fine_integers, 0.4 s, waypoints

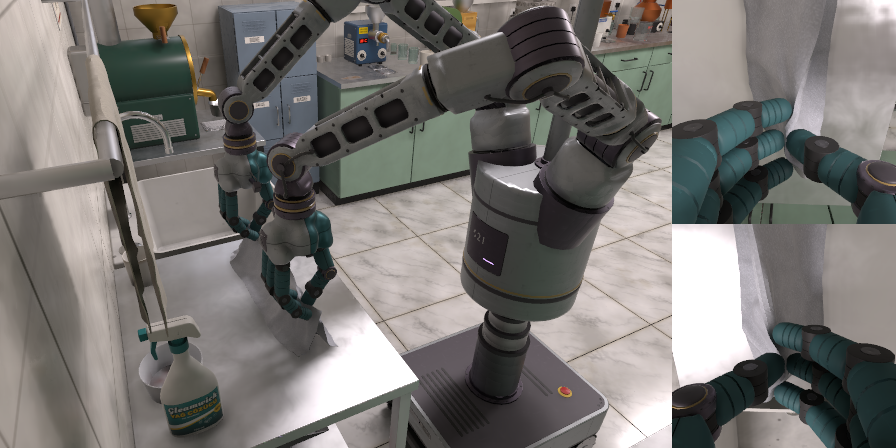R 766 -300 986, 0 0 -100, 100 4 0, 0, tips 0 -14 231, 37 1 233, 0 14 236, -37 1 233. L 754 60 985, 0 0 -100, -100 -4 0, 0, tips 0 17 230, 37 -5 233, 0 -11 235, -37 -1 233. Camera 1034 856 1695, -36 -78 -52, -91 42 0
76582,-30002,98567,-21789,-22625,65,0,0,-1369,23117,3685,111,23278,0,1422,23578,-3685,91,23272,75436,5999,98548,-22610,21776,16,0,0,1701,23023,3685,-476,23300,0,-1122,23485,-3685,-145,23285

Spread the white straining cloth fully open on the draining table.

74232,-30079,101169,-21794,-22634,49,0,0,-667,22866,3685,92,23265,0,822,23437,-3685,49,23252,74084,6098,101193,-22604,21762,-8,0,0,1389,22838,3685,-507,23277,0,-621,23335,-3685,-106,23266
